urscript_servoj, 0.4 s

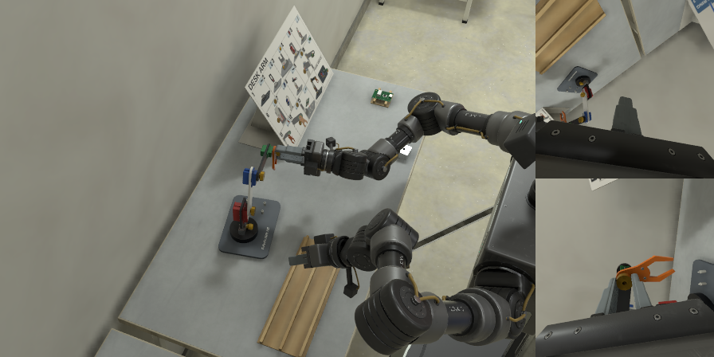R joints 64 25 -92 95 44 -48 -44, 729 -85 209, 98 22 3, 4 -6 -100, 24. L joints 149 41 -125 142 -70 -18 139, 509 302 347, 76 7 -64, 43 68 59, 0. Torso joints 691. Base. Camera 179 1030 1657, 29 -55 -78, -90 -43 -3
servoj([1.1180, 0.4338, -1.6001, 1.6551, 0.7688, -0.8301, -0.7668]) # right
rq_move(199) # right
servoj([2.5922, 0.7142, -2.1856, 2.4707, -1.2210, -0.3126, 2.4216]) # left
rq_move(255) # left
set_torso([0.691])
set_base([0.000, 0.000, 0.0000])

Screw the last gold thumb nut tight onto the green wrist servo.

servoj([1.0234, 0.4213, -1.4413, 1.6605, 0.7042, -0.7917, -0.3788]) # right
rq_move(255) # right
servoj([2.5927, 0.7157, -2.1855, 2.4699, -1.2209, -0.3123, 2.4198]) # left
rq_move(253) # left
set_base([0.000, 0.000, -0.0001])
